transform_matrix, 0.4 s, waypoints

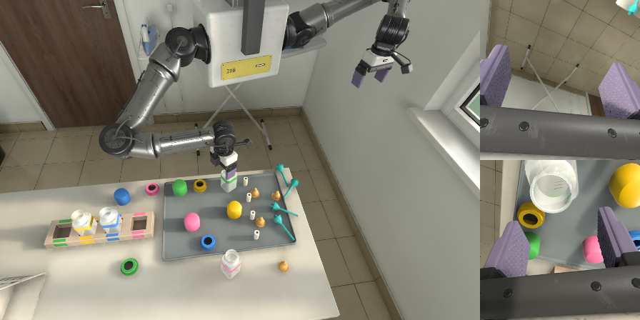R 337 -190 151, 0 -1 -100, 96 28 0, 72. L 355 347 429, 0 0 -100, 0 -100 0, 94. Base. Camera 932 -425 940, -58 30 -76, 40 92 5
right matrix: -0.280 0.960 -0.002 0.337 0.960 0.280 -0.007 -0.190 -0.006 -0.004 -1.000 0.151; gripper: 0.072
left matrix: 1.000 0.002 0.001 0.355 0.002 -1.000 0.002 0.347 0.001 -0.002 -1.000 0.429; gripper: 0.094
base: 0.000 0.000 0.000

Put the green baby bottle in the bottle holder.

right matrix: -0.300 0.954 0.004 0.326 0.954 0.300 -0.001 -0.164 -0.002 0.004 -1.000 0.104
left matrix: 1.000 0.002 0.001 0.355 0.002 -1.000 0.000 0.346 0.001 0.000 -1.000 0.429
